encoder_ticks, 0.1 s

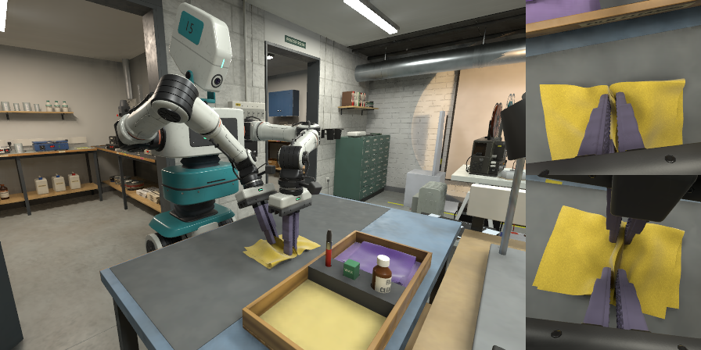R joints 108 4 -122 117 -116 68 122, 422 -7 21, 48 -1 -88, -3 -100 0, 8. L joints 88 7 -97 74 90 -82 -114, 491 -12 16, 0 0 -100, -3 -100 0, 10. Torso joints 368. Base. Camera 892 -532 364, -68 70 -20, 72 70 -1
3275,2097,661,3377,729,2816,3441,8,3045,2122,939,2890,3071,1118,753,10,368,0,0,2048

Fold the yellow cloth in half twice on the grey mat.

3273,2096,660,3375,727,2816,3442,13,3043,2121,938,2889,3069,1120,753,10,368,0,0,2048
